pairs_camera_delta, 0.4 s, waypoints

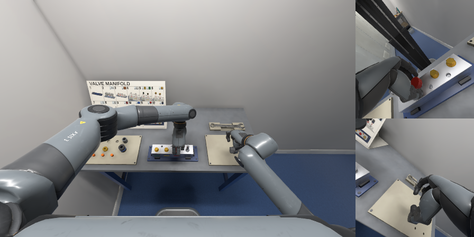R 270 135 665, 0 63 78, -1 -78 63, 16, tips 17 24 107, 26 69 109, 6 44 75, -13 40 66. L -7 160 726, 0 62 79, 1 -79 62, 36, tips 18 -21 124, 26 -73 125, 6 -73 125, -13 -40 63. Base. Head 0 52. Camera 752, 0 -62 -78

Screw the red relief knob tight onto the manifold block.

R: position x=+0 y=+0 z=+0 rotation rx=+0.4 ry=+0.2 rz=-0.3 grip=+1 thumb thumb_x=+0 thumb_y=-1 thumb_z=+0 index index_x=+0 index_y=+0 index_z=+0 middle middle_x=+0 middle_y=+0 middle_z=-1 ring ring_x=+0 ring_y=+0 ring_z=+0 | L: position x=-1 y=+0 z=-1 rotation rx=+0.0 ry=-30.5 rz=-39.2 grip=+1 thumb thumb_x=-2 thumb_y=+0 thumb_z=+0 index index_x=+0 index_y=+0 index_z=+0 middle middle_x=+0 middle_y=+0 middle_z=+0 ring ring_x=+0 ring_y=+0 ring_z=+3 | base forward=+0 left=+0 turn_left=+0.0 | head pan=+0.1 tilt=+0.0
